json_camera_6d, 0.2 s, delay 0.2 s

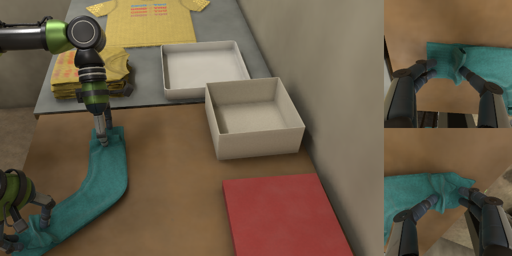R -311 198 684, 3 72 69, -73 49 -48, 39, tips 0 -29 145, 12 27 147, -12 27 147. L -216 11 883, 1 75 66, 18 64 -74, 42, tips 0 31 146, 12 -29 147, -12 -29 147. Base. Camera 636, -1 -73 -68
{"right": {"position": [-0.311, 0.198, 0.684], "rotation": [0.683, 0.489, -0.542, -0.730, 0.485, -0.482], "gripper": 0.039, "thumb": [0.000, -0.029, 0.145], "index": [0.012, 0.027, 0.147], "middle": [-0.012, 0.027, 0.147]}, "left": {"position": [-0.216, 0.011, 0.883], "rotation": [0.984, -0.125, 0.130, 0.180, 0.645, -0.743], "gripper": 0.042, "thumb": [0.000, 0.031, 0.146], "index": [0.012, -0.029, 0.147], "middle": [-0.012, -0.029, 0.147]}, "base": [0.000, 0.000, 0.000]}

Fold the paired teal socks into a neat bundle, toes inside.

{"right": {"position": [-0.312, 0.199, 0.682], "rotation": [0.684, 0.488, -0.542, -0.729, 0.489, -0.479], "gripper": 0.048, "thumb": [0.000, -0.033, 0.145], "index": [0.012, 0.032, 0.146], "middle": [-0.012, 0.032, 0.146]}, "left": {"position": [-0.216, 0.010, 0.884], "rotation": [0.984, -0.124, 0.131, 0.180, 0.640, -0.747], "gripper": 0.051, "thumb": [0.000, 0.035, 0.146], "index": [0.012, -0.033, 0.147], "middle": [-0.012, -0.033, 0.147]}, "base": [0.000, 0.000, 0.000]}
